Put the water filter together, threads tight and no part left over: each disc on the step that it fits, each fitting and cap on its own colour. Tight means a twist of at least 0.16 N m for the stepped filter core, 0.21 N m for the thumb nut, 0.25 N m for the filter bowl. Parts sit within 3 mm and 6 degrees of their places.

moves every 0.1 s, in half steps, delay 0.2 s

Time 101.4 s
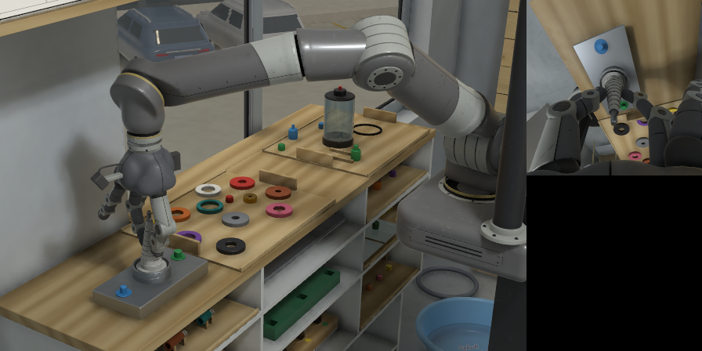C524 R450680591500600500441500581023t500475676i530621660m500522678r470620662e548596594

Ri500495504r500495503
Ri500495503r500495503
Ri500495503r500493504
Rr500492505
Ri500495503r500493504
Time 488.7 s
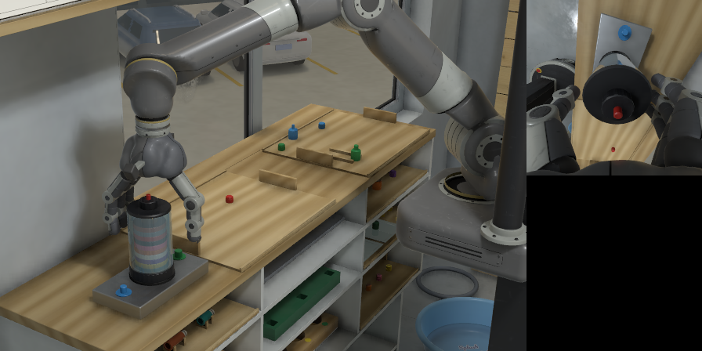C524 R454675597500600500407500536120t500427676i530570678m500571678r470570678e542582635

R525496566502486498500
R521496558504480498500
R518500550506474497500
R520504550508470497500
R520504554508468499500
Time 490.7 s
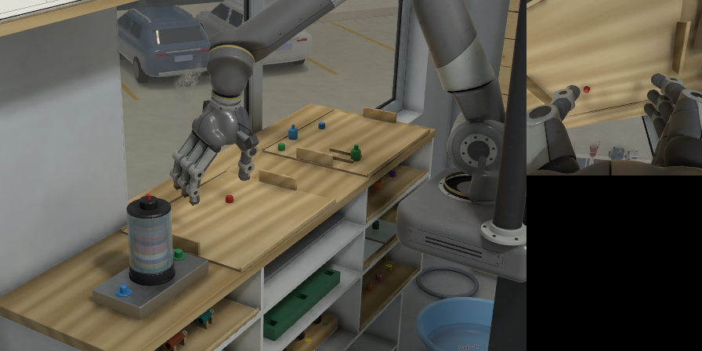C524 R477680657487598515422500437120t500427676i530570678m500570678r470570678e572564655

R520512550504474504500
R517512544504476504500
R516512538502480504500
R514516533500488502500
R511518527500494502500
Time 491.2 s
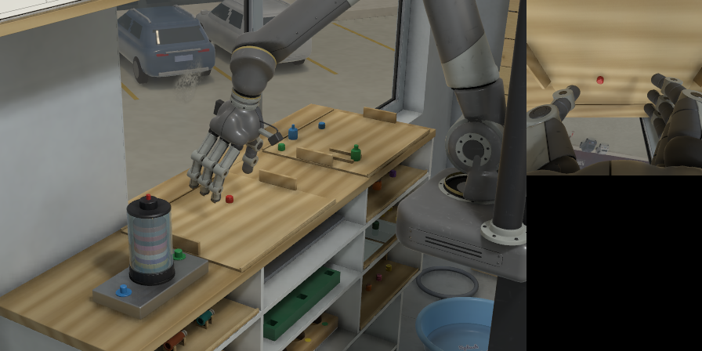C524 R482683670479597515442500418120t500427676i530570678m500570678r470570678e578561657

R506516521
R506512515
R503510512
R501508508
R500504504
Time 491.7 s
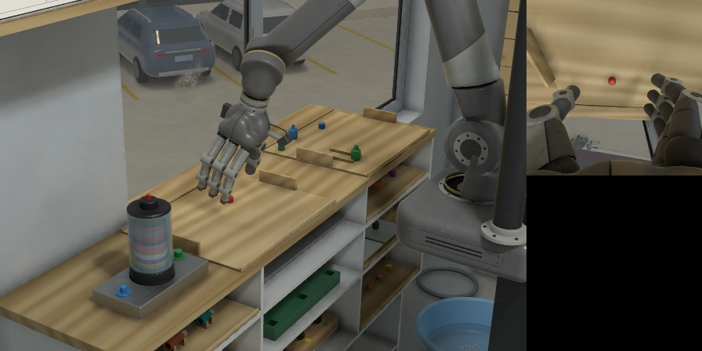C524 R485687677477596514448499415120t500427676i530570678m500570678r470570678e579562660

hold
hold
R500500500500498500500t500499500i500503500m500501500r500503500
Rt500494501i500512498m500506501r500518498
Rt500487501i500537490m500513501r500537491
Rt500484500i500543485m500517500r500541485
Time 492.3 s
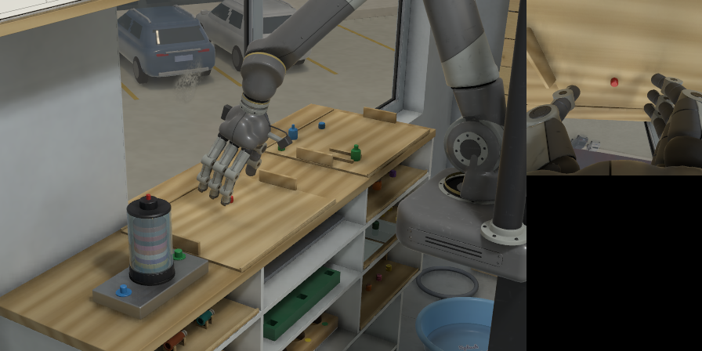C524 R485689678477596514448500414121t500427676i530572678m500571678r470572678e578562661

Rt500486499i500538482m500513499r500533483
Ri500521487m500507499r500520487
Ri500511492r500512492
hold
hold
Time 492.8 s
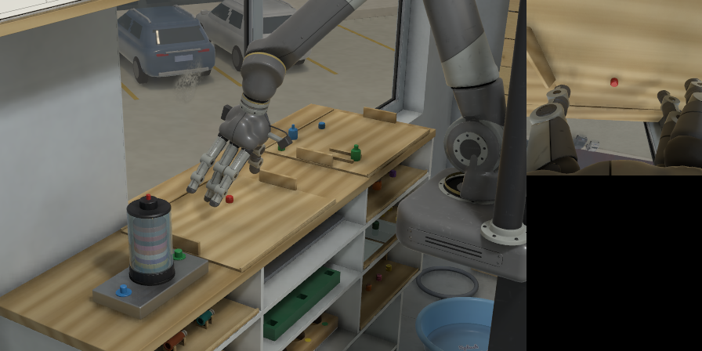C524 R485689678477596514448500414152t500409676i530620661m500590678r470619661e578562661

Rt500509500m500491500
R498502502t500512500m500487500
R496506502t500511500m500488500
R496508500t500509499m500489500
R496508500t500508500m500488500
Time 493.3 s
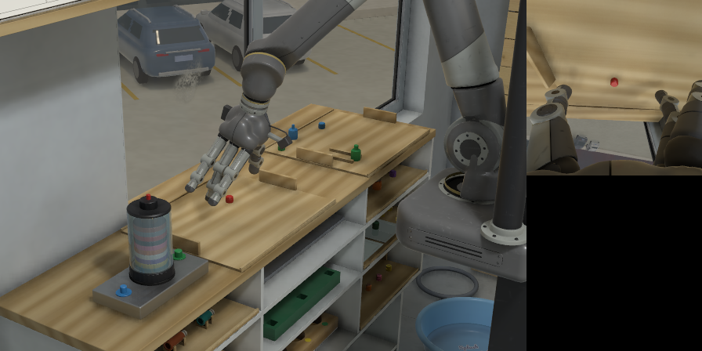C524 R485689678477596514448500414144t500415677i530625657m500582678r470623658e578562661

R496508502t500507500m500488500
R496510502t500506500m500489500
R496510500t500507499m500488500
R496510500t500507499m500488500
R498510500t500508500m500488500
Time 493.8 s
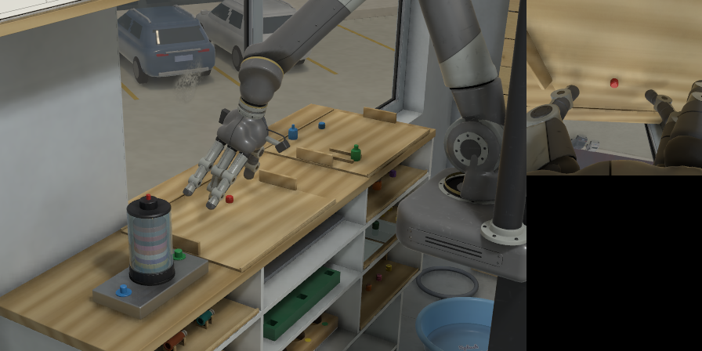C524 R483691679477596514448500415115t500426677i530625657m500565678r470623658e576563662

R498510500t500509500m500488500
R498510500t500509500m500488500
R498508502t500510500m500488500
R498506502t500510500m500488500
R498506500t500510500m500488500
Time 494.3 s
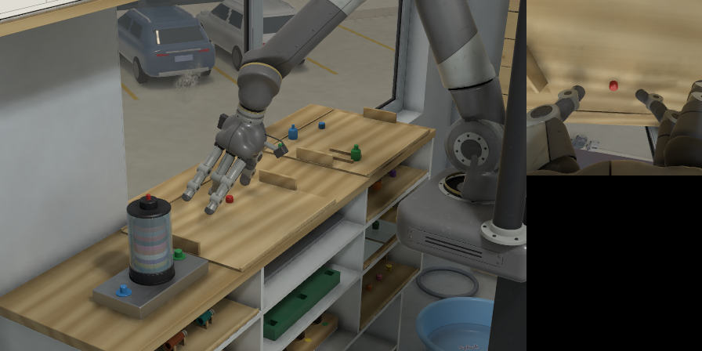C524 R483694679477596514448500414086t500437676i530625657m500547678r470623658e573564663

R500506500t500509500m500488500
Rt500511500m500488500
Rt500512500m500495500
Rt500512500m500495500
Rt500512500
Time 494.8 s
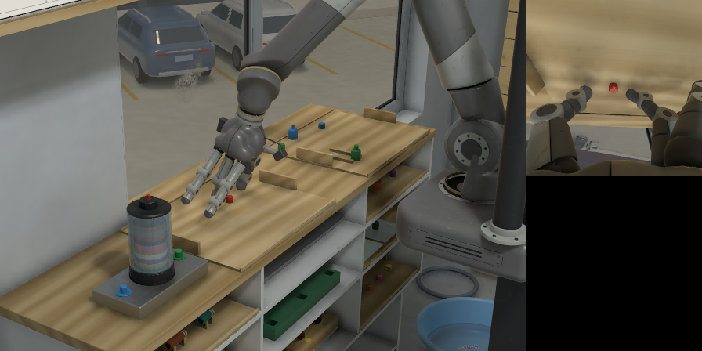C524 R482696679477596514448500415055t500450676i530625657m500529678r470623658e572564663

Rt500513500
Rt500513500
Rt500503499i500499501m500494498r500501499
Rt500504500i500499500m500500499
Rt500503500i500500499m500501500r500502498
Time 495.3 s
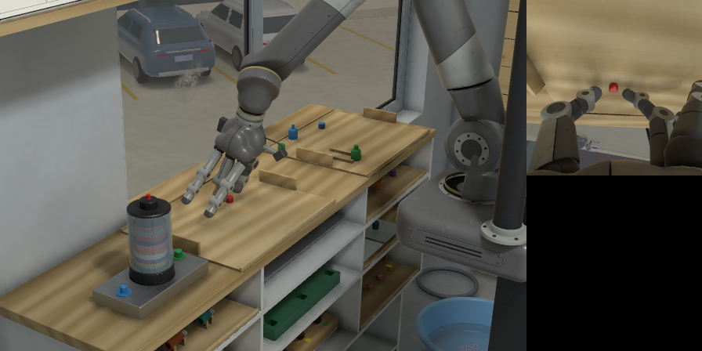C524 R482696679477596514448500414033t500468676i530625657m500524678r470623658e572564663

R500500498i500501499
hold
R502502500
hold
R500502500
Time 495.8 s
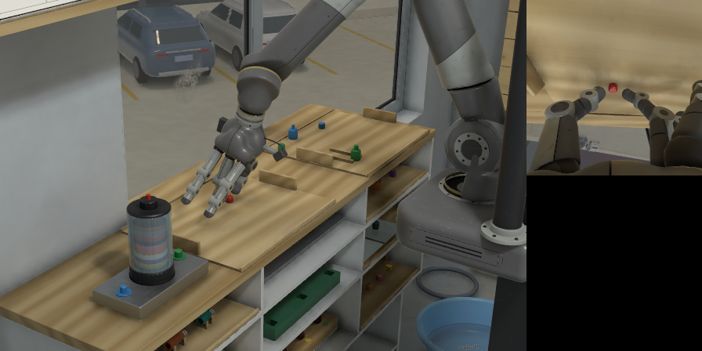C524 R482696679477596514448500414028t500473676i530625656m500524678r470623659e572564663

R500504500
R502504500
hold
R502502500
R500504500
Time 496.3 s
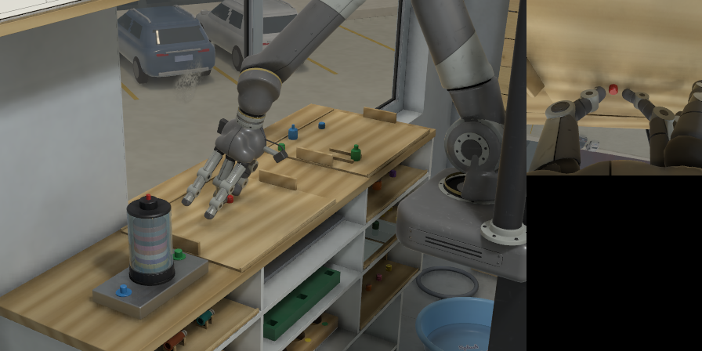C524 R483697679477596514448500414028t500473676i530625657m500524678r470623659e572565663

hold
hold
hold
Rt500506500m500496500r500502498
hold
Rm500495500
